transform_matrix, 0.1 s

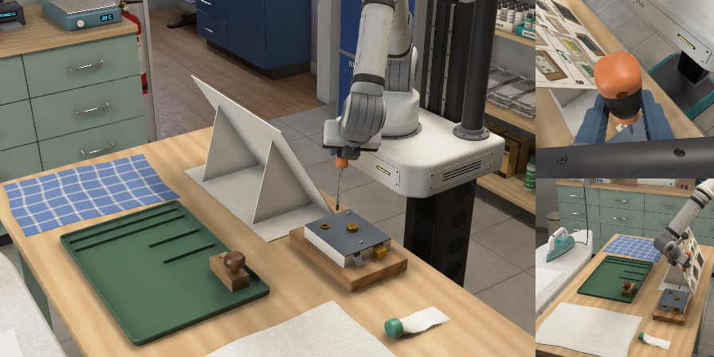R 353 191 231, -32 -66 -68, -84 53 -11, 32. Base. Camera 1240 1314 933, -46 -75 -47, -84 54 -2
matrix: -0.428 -0.844 -0.322 0.353 -0.543 0.525 -0.655 0.191 0.723 -0.106 -0.683 0.231; gripper: 0.032
base: 0.000 0.000 0.000

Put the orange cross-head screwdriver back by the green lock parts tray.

matrix: -0.683 -0.717 -0.139 0.426 -0.521 0.612 -0.594 0.196 0.511 -0.334 -0.792 0.223; gripper: 0.001
